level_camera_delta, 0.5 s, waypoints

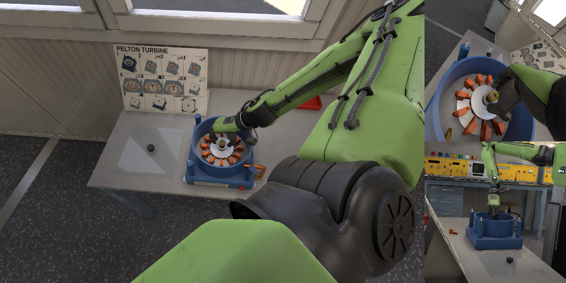R 38 572 365, 0 100 0, -92 0 39, 40, tips 15 20 124, 24 75 126, 7 75 125, -10 40 66. Base. Head -37 57. Camera 707, 0 84 54, 100 0 0

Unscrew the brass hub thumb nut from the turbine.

R499499501495566492500t500500500i500500500m500500500r500500500 B500500500
